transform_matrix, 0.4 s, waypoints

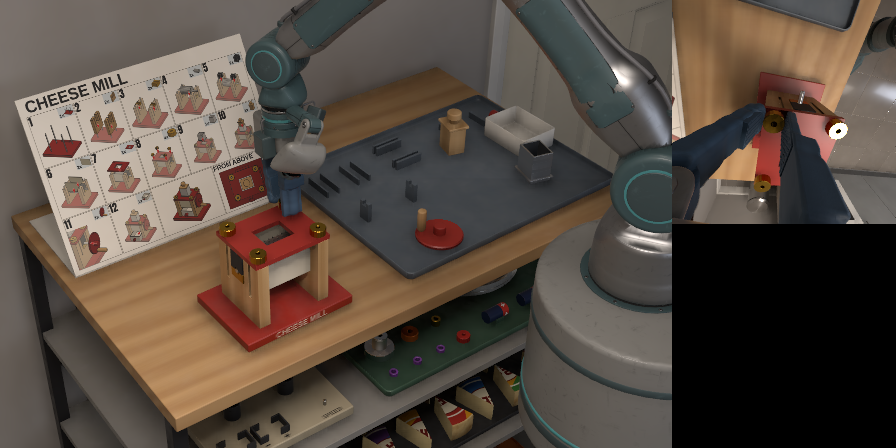R 465 326 153, -11 1 -99, -99 4 11, 25. Base. Camera -759 1073 1165, 67 -45 -59, -56 -83 1
matrix: -0.045 -0.993 -0.110 0.465 -0.999 0.044 0.009 0.326 -0.004 0.111 -0.994 0.153; gripper: 0.025
base: 0.000 0.000 0.000

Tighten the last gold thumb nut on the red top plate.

matrix: -0.520 -0.849 -0.094 0.467 -0.854 0.517 0.056 0.331 0.001 0.110 -0.994 0.153; gripper: 0.000
